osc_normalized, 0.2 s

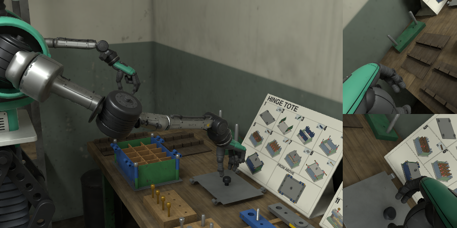R 645 -210 66, 0 0 -100, 90 43 0, 47, tips 15 16 124, 24 78 125, 6 78 125, -10 40 66, -22 39 60. L 514 410 204, 0 0 -100, -91 42 0, 31, tips 15 -24 124, 24 -70 126, 6 -70 126, -10 -40 66, -22 -39 59. Base. Camera -39 -1276 664, 39 87 -31, 91 -41 0

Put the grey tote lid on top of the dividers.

[0.001, 0.000, -0.030, 0.000, 0.000, 0.000, 0.03, 0.000, 0.000, 0.000, 0.000, 0.000, 0.000, 0.000, 0.000, 0.000, 0.000, 0.000, 0.000, 0.000, 0.000, 0.000, 0.000, 0.000, 0.000, 0.000, 0.000, 0.000, 0.35, 0.000, 0.000, 0.000, 0.000, 0.000, 0.000, 0.000, 0.000, 0.000, 0.000, 0.000, 0.000, 0.000, 0.000, 0.000, 0.000, 0.000, 0.000]
